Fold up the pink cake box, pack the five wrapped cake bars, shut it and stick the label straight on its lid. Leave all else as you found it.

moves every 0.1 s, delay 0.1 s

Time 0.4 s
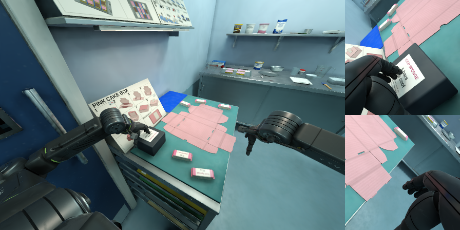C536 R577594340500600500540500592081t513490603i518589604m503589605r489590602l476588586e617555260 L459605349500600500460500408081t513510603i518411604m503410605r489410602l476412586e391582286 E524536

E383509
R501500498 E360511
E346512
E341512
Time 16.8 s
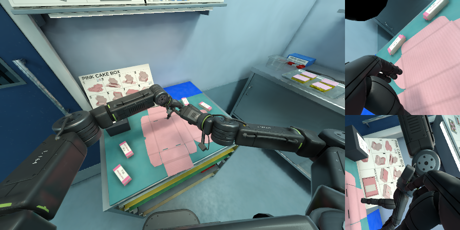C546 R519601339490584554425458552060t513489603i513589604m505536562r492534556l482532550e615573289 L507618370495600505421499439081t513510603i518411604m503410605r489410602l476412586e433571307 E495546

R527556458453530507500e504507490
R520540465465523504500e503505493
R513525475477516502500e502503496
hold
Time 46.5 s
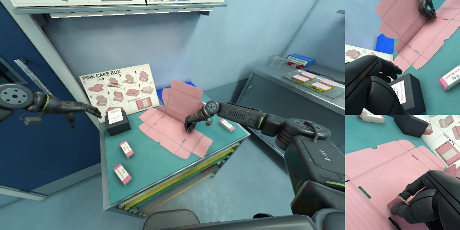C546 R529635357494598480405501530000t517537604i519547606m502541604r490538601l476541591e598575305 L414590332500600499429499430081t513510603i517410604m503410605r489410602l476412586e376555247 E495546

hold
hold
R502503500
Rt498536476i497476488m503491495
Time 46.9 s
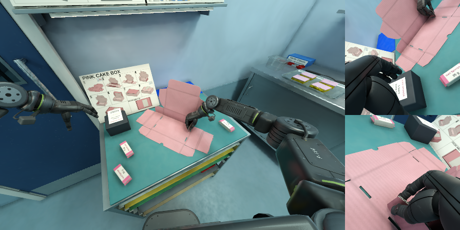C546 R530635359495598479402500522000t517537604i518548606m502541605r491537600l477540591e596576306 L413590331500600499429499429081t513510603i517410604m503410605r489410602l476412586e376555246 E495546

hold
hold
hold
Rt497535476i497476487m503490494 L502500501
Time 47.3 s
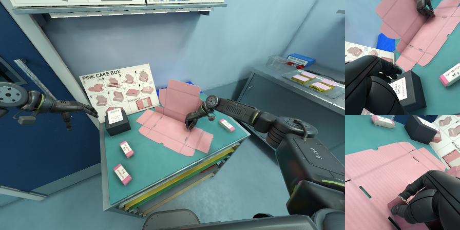C546 R530635360495598480402500521000t517537604i518548606m501541605r491537600l478540591e596576307 L413590331500600499429499429081t513510603i517410604m503410605r489410602l476412586e376555247 E495546

hold
L502500501
Rt496535476
L502500500
hold
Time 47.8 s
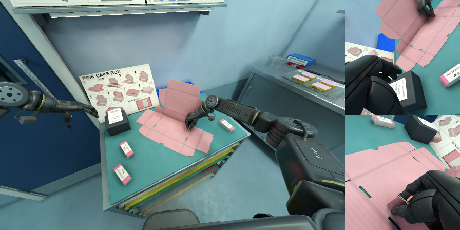C546 R530635360495598480402500521000t517537604i519548606m502542605r491537600l478540591e596576307 L413590332500600499429499429081t513510603i517410604m503410605r489410602l476412586e376555247 E495546

hold
Rt495535476i497476487r500498498
hold
hold
Rt494535476
hold
hold
hold
hold
hold
hold
hold
hold
hold
hold
hold
hold
hold
hold
hold
hold
hold
Ri497475486
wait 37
Rt494536475i497474485
hold
hold
hold
hold
hold
hold
hold
hold
hold
hold
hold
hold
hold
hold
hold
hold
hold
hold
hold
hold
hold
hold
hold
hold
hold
Rm502491495r500499500
B500499501
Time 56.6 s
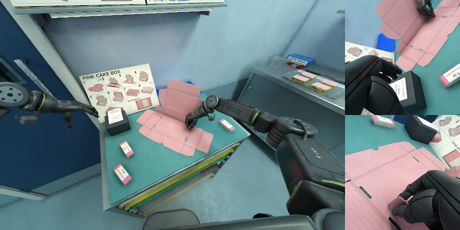C546 R530635360495598480402500521000t516537604i518547606m502542605r490537600l478540591e596576307 L413590332500600499429499429081t513510603i517410604m503410605r489410602l476412586e376555247 E495546

R501503499 B500497502
R501503498m502490495r501497499 B500496503
B500496503
R501503497500501500500m501491495 B500495504
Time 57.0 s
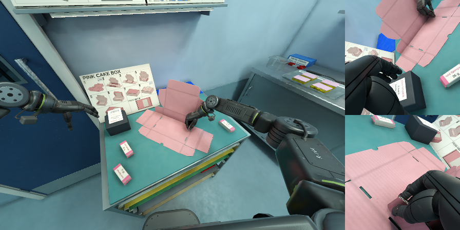C546 R530635359495598480402500521000t516536604i518547605m506543606r491537600l478540591e596576306 L413590332500600499429499429081t513510603i517410604m503410605r489410602l476412586e376555247 E495546

R500504496m498494497 B500494505
R499504496 B501493505
R499504496500502500500t495537475m501491495 B501492506
R499504497 B500492507
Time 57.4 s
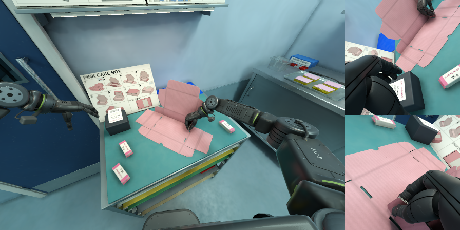C545 R529635359495598480403500522000t515537604i518547605m504543606r491537601l478540591e596576306 L413590332500600499429499429081t513510603i517410604m503410605r489410602l476412586e375555247 E495546

R499504496500502500500 B500491507
R498503495500502499500m499493496 B501490508
R498503495500502499500 B501489509
R498503495500503500500 B500488509
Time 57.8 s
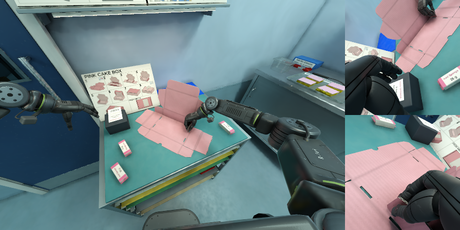C546 R528635358495598480403500525000t515536604i518547605m504543605r491537601l478540591e597576306 L413590332500600499429499429081t513510603i517410604m503410605r489410602l476412586e376555247 E495546

R497503495500503500500 B500487509
R498503494 B501487510
R497503494500503500500m500492496r500496498 B501487511
R496503495500503500500 B501486511
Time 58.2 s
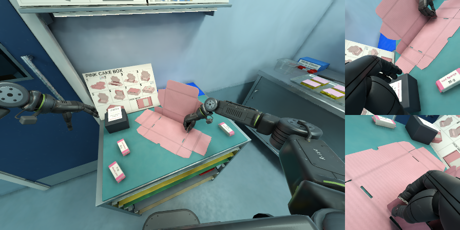C546 R527635356494598481404500527000t515536604i518547605m504543605r490538601l478540591e598576305 L413590332500600499429499429081t513510603i517410604m503410605r489410602l476412586e376555247 E495546

R496503494499503500500 B501485512
R496503494499503500500r502494497 B501485512
R496504494500503500500 B501484512
R495504493500504500500e501496501 B501484512
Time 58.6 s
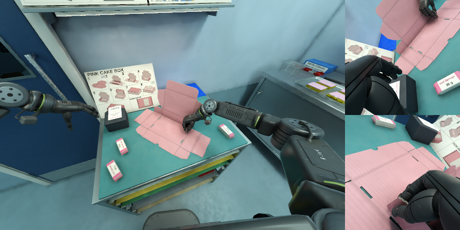C546 R525635355493598480405500530000t515536604i518547605m504543605r491538601l478540591e598576304 L413590332500600499429499429081t513510603i517410604m503410605r489410602l476412586e375555247 E495546

R496504493500504500500r500496497e502496500 B501484513
R496503493500504500500e501498500 B501483513
R495503493500504500500 B501483514
R495503494500504500500 B501483514
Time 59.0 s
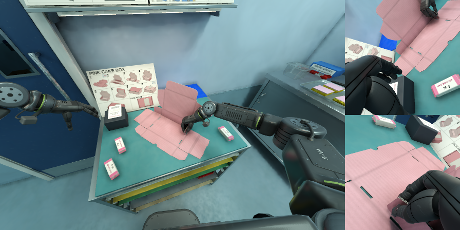C546 R523635353493598481406500534000t515536604i518547605m504543605r491538600l478540591e599574304 L413590332500600499429499429081t513510603i517410604m503410605r489410602l476412586e375556248 E495546

R495503493500504500500 B501483513
R494503494500504499500 B501482513
R494503493499504499500 B501482514
R495503494499504500500 B501482514
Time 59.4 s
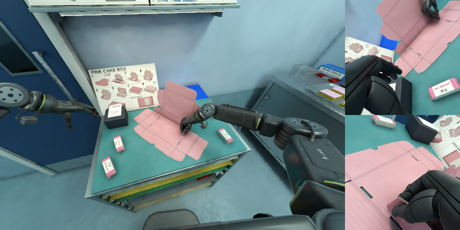C546 R521636351492598481408500538000t515536604i518547605m504543606r490538600l478540591e600574304 L413590332500600499429499429081t513510603i517410604m503410605r489410602l476412586e376555247 E495546

R495503493500504500500 B501483514
R494503494500503500500 B501483513
R494503494500503500500 B501483513
R494503494500504500500 B500483513
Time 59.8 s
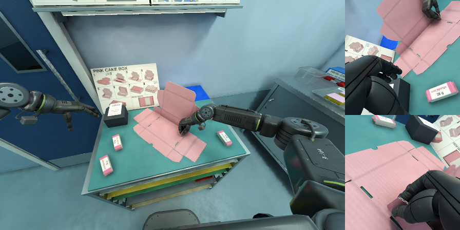C546 R519636350491598481409500542000t515536604i518547605m504543606r490538600l478540591e600574304 L413590332500600499429499429081t513510603i517410604m503410605r489410602l476412586e376555247 E495546

R494503494500504500500 B500483513
R494503494500504500500 B501484513
R494503494500503500500i498476486m500491495r501495497 B501484513
R494503494499503500500 B501484512
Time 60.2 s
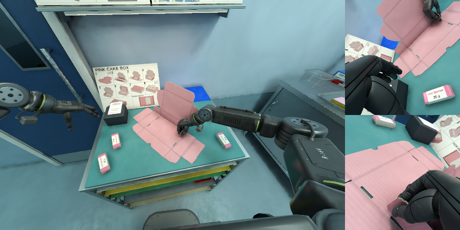C546 R517636349490598482411500545000t515536604i518547605m504543606r490538600l478540591e599574304 L413590332500600499429499429081t513510603i517410604m503410605r489410602l476412586e375556248 E495546

R494503494499503500500 B501485512
R495503495500504500500m503489494r500496497 B501486512
R495503495 B501486511
R495502495500503500500 B501486510
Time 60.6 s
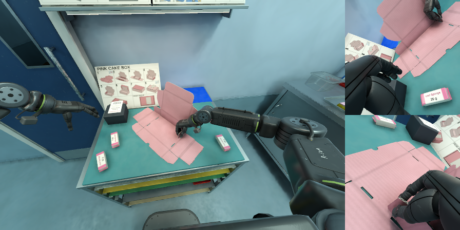C546 R514636347490598482413500548000t514536604i517547605m501542605r490538600l478540591e599574305 L413590332500600499429499429081t513510603i517410604m503410605r489410602l476412586e376555247 E495546

R495502495500503500500 B500487510
R496502496500503500500 B500488510
R496502495500503499500 B501488509
R496502496 B501489508
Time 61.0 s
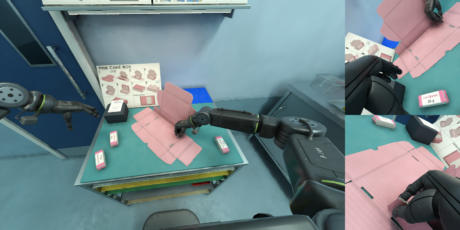C546 R513636346489598483414500551000t514536604i517546605m501542605r490538600l478540591e599574305 L413590332500600499429499429081t513510603i517410604m503410605r489410602l476412586e376555247 E495546

R496502497500502500500 B500490508
R497503496500502500500 B500491507
R497503496500502500500 B501491507
R497502496 B501492506
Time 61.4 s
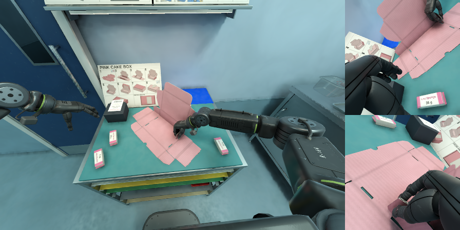C546 R512636345489598483415500553000t514536604i517546605m501542605r490539600l478540591e599574305 L413590332500600499429499429081t513510603i517410604m503410605r489410602l476412586e376555247 E495546

R497502497500502500500 B500493505
B500495504
R498502497 B500495504
R498502497499501500500 B500496504
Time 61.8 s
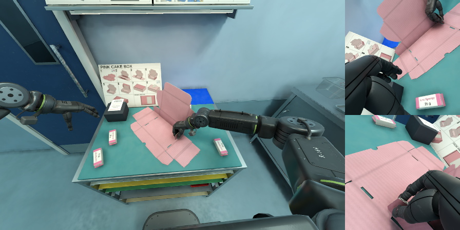C546 R511636345489598483416500554000t514536604i517546605m501542605r490539600l478540591e598574305 L413590332500600499429499429081t513510603i517410604m503410605r489410602l476412586e375555247 E495546

B500497503
hold
R499502498500501500500 B500499501
hold
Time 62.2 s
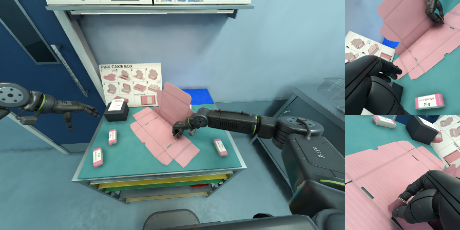C546 R510636345488598482416500555000t514536604i517546605m501542605r490539600l478540591e598574305 L413590332500600499429499429081t513510603i517410604m503410605r489410602l476412586e375555247 E495546

hold
hold
hold
R501499499
hold
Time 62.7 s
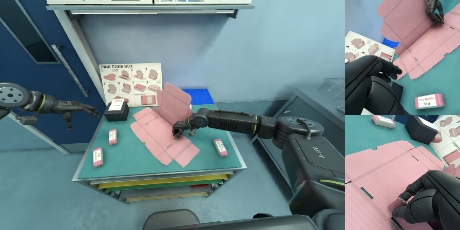C546 R510636345488598483417500555000t514536604i517546605m501542605r490539600l478540591e598574305 L413590332500600499429499429081t513510603i517410604m503410605r489410602l476412586e376555247 E495546

hold
Rm503488493
hold
hold
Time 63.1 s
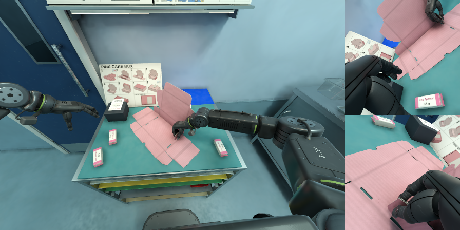C546 R510635345488598483417500555000t514536604i517546605m503543605r490539600l478540591e598574305 L413590332500600499429499429081t513510603i517410604m503410605r489410602l476412586e376555247 E495546

Rm501490495
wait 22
Ri498477487m500490494r502495497
hold
hold
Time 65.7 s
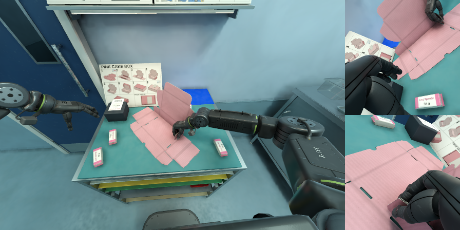C546 R510635345488598483417500555000t514536604i518546605m504543606r490539600l478540591e598574305 L413590332500600499429499429081t513510603i517410604m503410605r489410602l476412586e376555247 E495546

Ri498478488r500497498
Rr499498498
hold
hold
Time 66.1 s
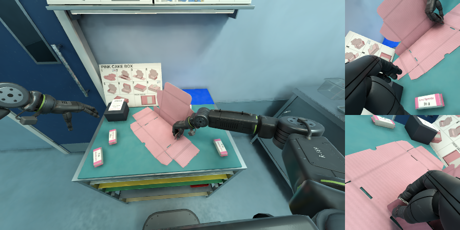C546 R510635345488598483417500555000t514536604i517546605m504543606r490540599l478540591e598574305 L413590332500600499429499429081t513510603i517410604m503410605r489410602l476412586e376555247 E495546

hold
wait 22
R506501503502490499500
R512502508505481498500m500489493
R516502513507474497500
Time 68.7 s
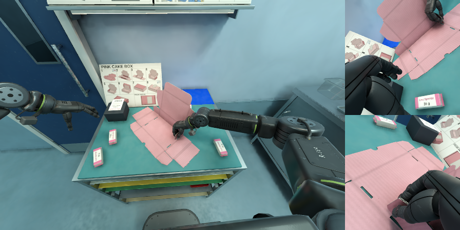C546 R512635346490598484413500549000t514536604i517546605m504543606r490540599l478540591e598574305 L413590332500600499429499429081t513510603i517410604m503410605r489410602l476412586e376555247 E495546

R517502515508471496500
R516501515509469497500
R515501516509469498500
R513501516510469499500
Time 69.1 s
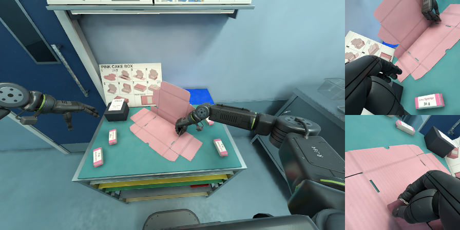C546 R516636350497599490403500523000t514536604i517546605m503543605r490540600l478540591e597574306 L413590332500600499429499429081t513510603i517410604m503410605r489410602l476412586e376555247 E495546

R510500517510469499500
R508500517510469500500
R506500517509470501500
R504500514508474501500
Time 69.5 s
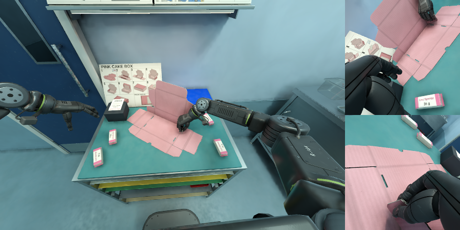C546 R519636357499600501401500485000t513536604i517546605m503543605r490540599l478540591e591576309 L413590331500600499429499429081t513510603i517410604m503410605r489410602l476412586e376555246 E495546

R502500511507480501500
R500500506505487501500
Ri498476487m501489493r500499500
Rm501488493r500502502
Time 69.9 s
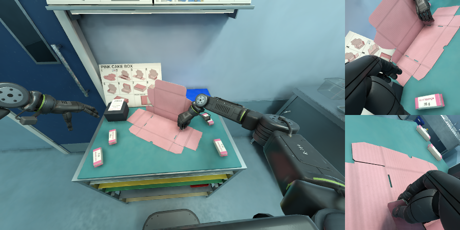C546 R520636360498600506405500469000t514536604i517547605m503542605r491538598l478540591e587577310 L413590331500600499429499429081t513510603i517410604m503410605r489410602l476412586e375555246 E495546

hold
Rt496538474m500490494r500501501
R499500499i497477488m500491494
hold
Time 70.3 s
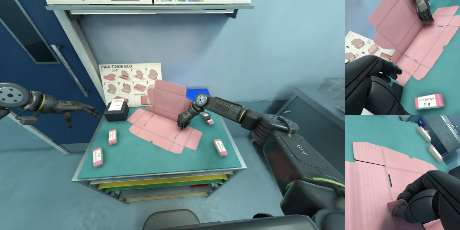C546 R520636360497600506405499468000t515536605i518547605m503541605r490539600l478540591e586577310 L413590332500600499429499429081t513510603i517410604m503410605r489410602l476412586e375555246 E495546

Rm501489493
hold
hold
Rm500491495
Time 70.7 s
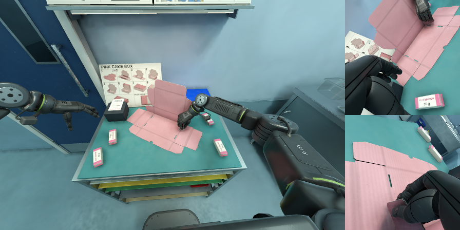C546 R520636360497600507405499468000t515536605i518547605m504541605r490539600l478540591e586577310 L413590332500600499429499429081t513510603i517410604m503410605r489410602l476412586e375555247 E495546

hold
Rm499492496
Ri497478488m498493496
hold
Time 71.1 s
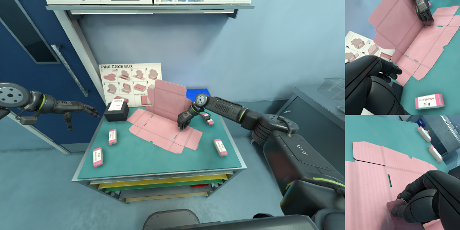C546 R520636360497600507405499468000t516536605i519547605m505541605r490539600l478540591e586577310 L413590331500600499429499429081t513510603i517410604m503410605r489410602l476412586e375555246 E495546

Ri497477488m500491495
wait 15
Ri497476487m500492495
hold
Rm499493496
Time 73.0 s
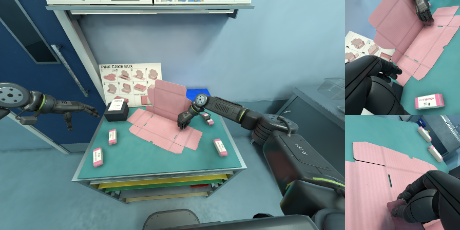C546 R520636360497600507405500467000t516536605i518547605m506542605r490539600l478540591e586577310 L413590332500600499429499429081t513510603i517410604m503410605r489410602l476412586e375555246 E495546

Ri497478488m498494497
hold
Ri497477488m500492496
hold
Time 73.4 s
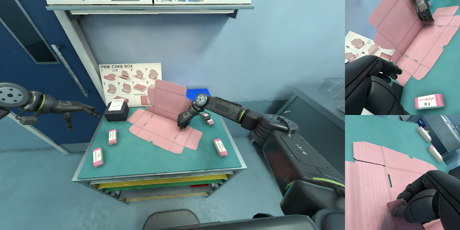C546 R520636360497600507405500468000t515536605i518547605m505542605r490539600l478540591e586577310 L413590331500600499429499429081t513510603i517410604m503410605r489410602l476412586e375555247 E495546

hold
Rm498494496
hold
hold
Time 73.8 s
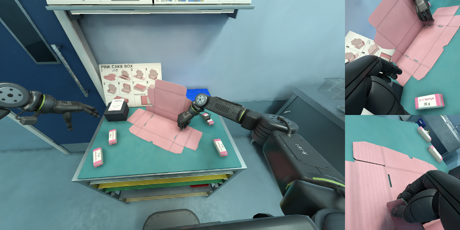C546 R520636360497600507405500467000t515536605i518547606m505542605r490539600l478540591e586577310 L413590331500600499429499429081t513510603i517410604m503410605r489410602l476412586e375555246 E495546

Ri497476487m499492496
hold
Rm501491495
Rm502490494
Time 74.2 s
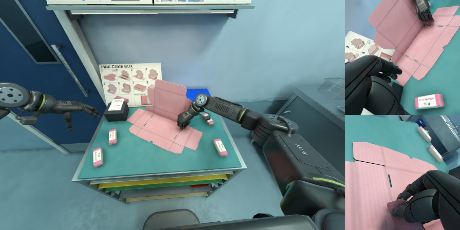C546 R520636360497600507405500468000t515536605i518547606m502541605r490539600l478540591e586577310 L413590332500600499429499429081t513510603i517410604m503410605r489410602l476412586e375555247 E495546

hold
hold
Rm500493496
hold
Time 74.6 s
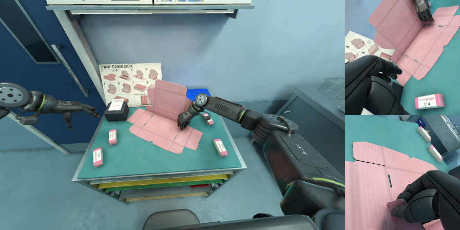C546 R520636360497600507405500468000t515536605i518547606m504542605r490539600l478540591e586577310 L413590331500600499429499429081t513510603i517410604m503410605r489410602l476412586e375555246 E495546

hold
hold
hold
hold
hold
hold
hold
hold
hold
hold
hold
hold
hold
hold
hold
hold
hold
hold
Rm500494497
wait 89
Ri497475486m500495497
hold
hold
hold
hold
hold
hold
hold
hold
hold
hold
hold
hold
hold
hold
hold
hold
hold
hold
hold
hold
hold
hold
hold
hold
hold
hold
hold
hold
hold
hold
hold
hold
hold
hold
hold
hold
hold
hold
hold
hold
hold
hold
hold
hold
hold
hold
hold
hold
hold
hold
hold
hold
Rm500496498
hold
hold
hold
hold
hold
hold
hold
hold
hold
hold
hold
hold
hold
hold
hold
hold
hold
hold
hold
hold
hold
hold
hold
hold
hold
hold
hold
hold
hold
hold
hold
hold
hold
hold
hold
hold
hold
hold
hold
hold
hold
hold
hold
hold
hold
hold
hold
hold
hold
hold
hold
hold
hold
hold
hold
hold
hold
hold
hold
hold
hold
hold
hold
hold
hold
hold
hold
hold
R504500497e503496500
R509500494
R513500492
R514500491
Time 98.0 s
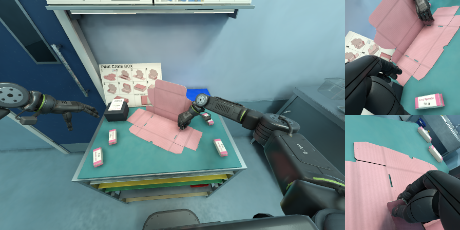C546 R521636359497600507405500468000t515536604i518547606m504543605r490539600l478540591e589576310 L413590331500600499429499429081t513510603i517410604m503410605r489410602l476412586e376555246 E495546

R511500493m500493497r500499500
hold
Ri497477487r500496498
hold
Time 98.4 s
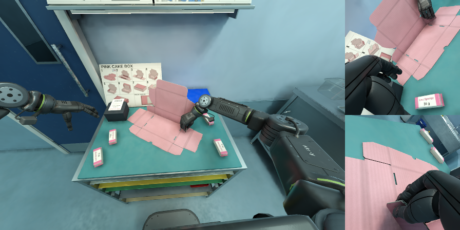C546 R524635358497600507405500467000t513536604i518546605m503544606r490541601l478540591e591576309 L413590331500600499429499429081t513510603i517410604m503410605r489410602l476412586e376555246 E495546

Rm501491495r501495498
hold
hold
Ri497478488m499493497r501495497
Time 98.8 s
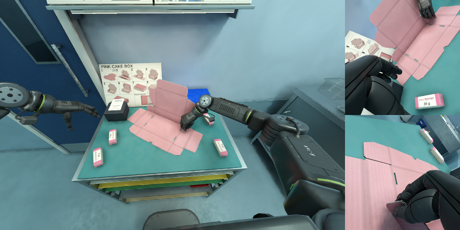C546 R524635358497600507406500467000t513536605i519546605m505544606r490541601l478540591e592576308 L413590331500600499429499429081t513510603i517410604m503410605r489410602l476412586e376555246 E495546

hold
hold
Rm501491496
hold
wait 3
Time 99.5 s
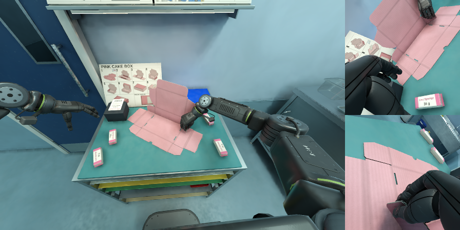C546 R524635358497600507406500467000t513536604i518546605m503544606r489541601l478540591e592576309 L413590331500600499429499429081t513510603i517410604m503410605r489410602l476412586e376555246 E495546

hold
hold
hold
hold
hold
Rt497537475r501494497
hold
hold
hold
hold
hold
Rr501493496
hold
hold
hold
hold
hold
hold
hold
hold
Rr502492495
hold
hold
Rr501493496
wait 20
Ri498479489r500493495
hold
